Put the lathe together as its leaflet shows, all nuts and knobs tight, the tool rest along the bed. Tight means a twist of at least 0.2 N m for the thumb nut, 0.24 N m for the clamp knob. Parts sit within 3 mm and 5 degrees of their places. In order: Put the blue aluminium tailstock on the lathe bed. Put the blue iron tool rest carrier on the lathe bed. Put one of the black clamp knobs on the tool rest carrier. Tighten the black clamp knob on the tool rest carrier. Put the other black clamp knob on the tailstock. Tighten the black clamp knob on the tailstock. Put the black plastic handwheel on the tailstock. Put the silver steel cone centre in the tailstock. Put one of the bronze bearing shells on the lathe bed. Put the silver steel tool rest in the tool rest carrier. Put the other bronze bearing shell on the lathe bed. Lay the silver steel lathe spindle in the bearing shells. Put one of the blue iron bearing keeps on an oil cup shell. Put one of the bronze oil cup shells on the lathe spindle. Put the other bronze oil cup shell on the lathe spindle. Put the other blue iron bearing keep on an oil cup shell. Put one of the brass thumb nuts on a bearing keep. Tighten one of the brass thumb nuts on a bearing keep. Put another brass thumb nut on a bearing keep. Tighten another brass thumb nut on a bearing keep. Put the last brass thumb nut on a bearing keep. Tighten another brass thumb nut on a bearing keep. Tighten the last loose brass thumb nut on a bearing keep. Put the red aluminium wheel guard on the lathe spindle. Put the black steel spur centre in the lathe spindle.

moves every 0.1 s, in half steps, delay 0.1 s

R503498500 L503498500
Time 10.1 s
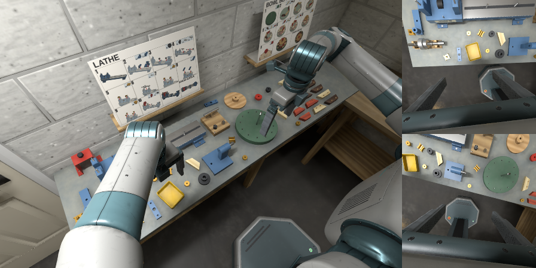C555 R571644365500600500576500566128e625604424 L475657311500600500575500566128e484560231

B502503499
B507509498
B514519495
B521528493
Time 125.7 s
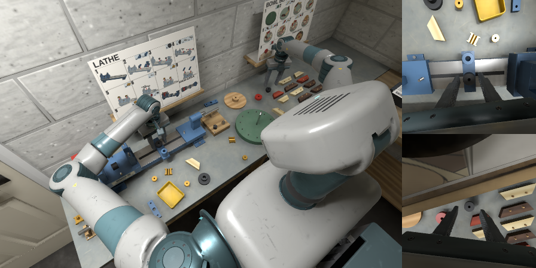C555 R612715497499600499599501517059e636627417 L456708381500600501428500431050e411646308

L500498497500420500500
L501498496500420500500
L501498496502418501500
L500498497502418501500
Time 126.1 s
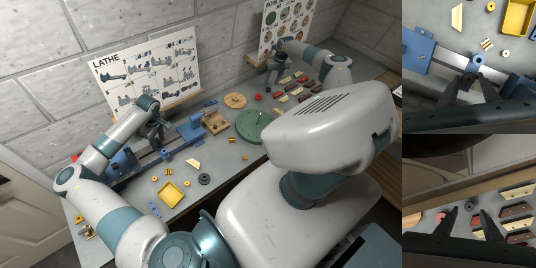C555 R612715497499600499599501517059e636627417 L455708381500600500466500406050e413649308

L500500497500418500500
L500498497500420500500
L500498497500420500500
L500498497500420500500
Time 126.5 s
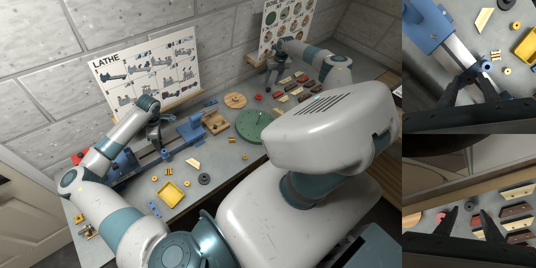C555 R612715497499600499599501517059e636627417 L455708381499600500512500401050e414652307

L500498497500418500500
L498500496500418500500
L500500497500418500500
L498498496502420501500
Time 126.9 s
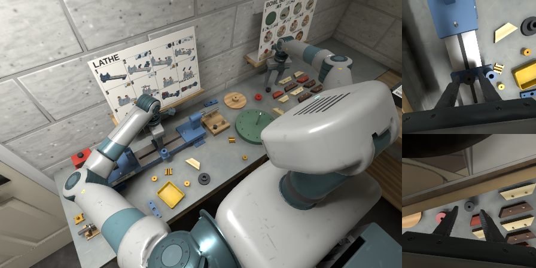C555 R612715497499600499599501517059e636627418 L455708381499600500555500417050e416656307

L500498497502420501500
L501498496500420500500
L501498498500418500500
L501498498500418500500
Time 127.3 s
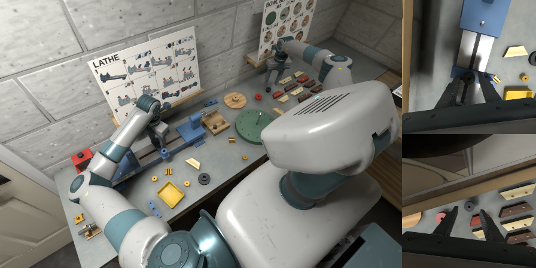C555 R612715497499600499599501517059e636627418 L455708381499600500587501450050e418660307

L500500497500428500500
L500498497500452500500
hold
L500498497
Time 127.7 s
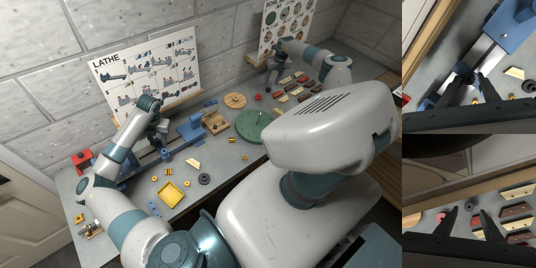C555 R612715497499600499599501517059e636627418 L455708381499600499599501489050e421664307

hold
hold
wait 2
L498498496500500500495
hold
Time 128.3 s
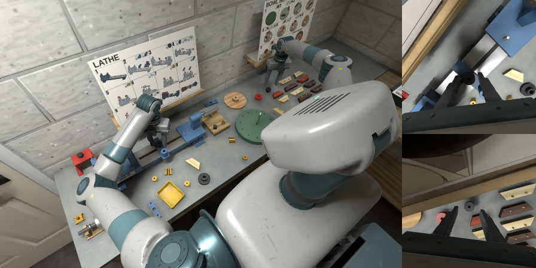C555 R612715497499600499599501517059e636627418 L455708381499600499600501492050e421664308

L498498496500500500495
hold
L500498497500500500495
hold
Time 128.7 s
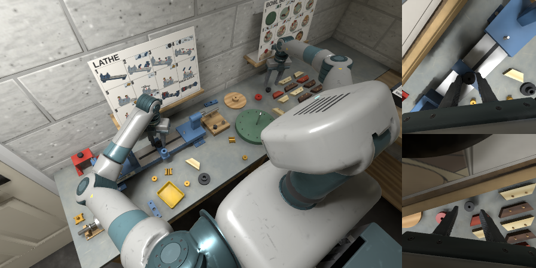C555 R612715497499600499599501517059e636627418 L455708381499600499600501492040e421664307

L500498497502500501495
hold
L498498499502500501495
L498498499500500500500
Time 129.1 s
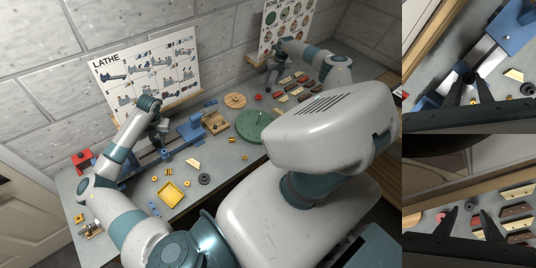C555 R612715497499600499599501517059e636627418 L455708381499600499600501492033e421664307

hold
hold
L500498497
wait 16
L500498497500512500500
L500498497500544500500
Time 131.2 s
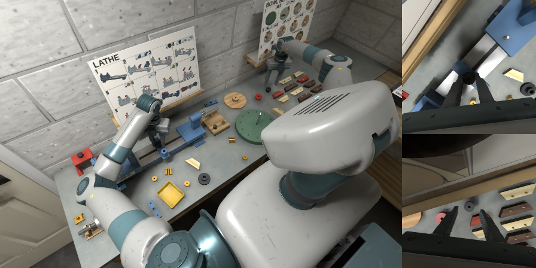C555 R612715497499600499599501517059e636627418 L455708381499600499600501492032e421664307

L500498497500574500500
L500498497500596500500
L498498499500602500500
L498498499500604500500
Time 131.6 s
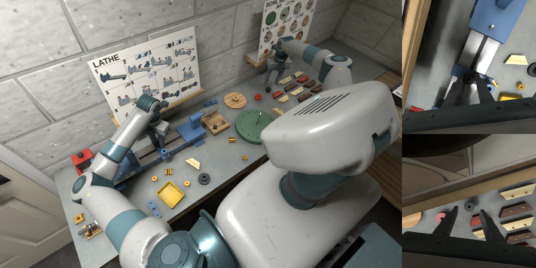C555 R612715497499600499599501517059e636627418 L455708381499600499589501454032e419661307

L500498497500604500500
L500498497500604500500
L500498497500604500500
L500498497500604500500
